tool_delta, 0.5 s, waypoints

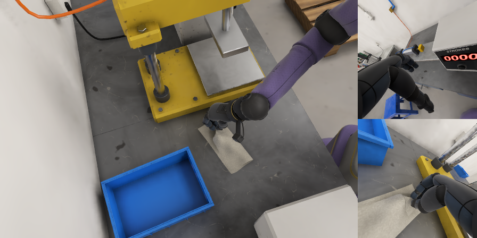R 28 837 398, -1 100 0, -87 -1 49, 0, tips 17 33 105, 26 48 106, 7 48 106. L 462 618 56, 0 100 0, 48 0 88, 83, tips 17 11 104, 26 -92 107, 7 -92 107. Camera 868, -10 89 45, 99 11 0

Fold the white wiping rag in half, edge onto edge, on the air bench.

R501501501500500500518t500487501i500512501m500512501 L500500500500500500500
